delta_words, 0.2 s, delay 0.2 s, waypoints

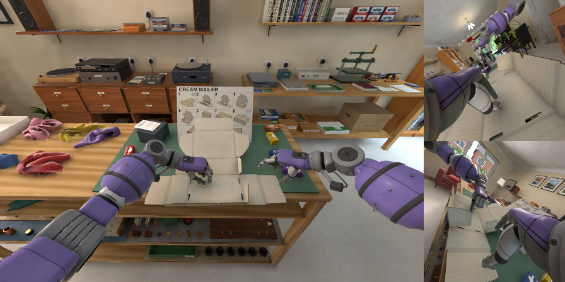R 213 447 384, -34 92 20, -80 -40 46, 51, tips 15 1 124, 15 92 125, 6 44 74, -10 40 66. L -23 501 391, 38 92 2, -92 38 -3, 0, tips 15 -36 124, 16 -58 125, 6 -44 74, -10 -40 66. Base. Head 0 38. Camera 1371, 0 61 79, 100 0 0

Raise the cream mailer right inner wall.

R right 60 down 20 near 50 tipnear 25 cw 23 tipleft 3 open 1t500500500i500500500m500500500r500499500 L left 2 down 11 near 2 tipaway 0 open 20t499521504i500500500m500500500r500500500 B500500500 E499500
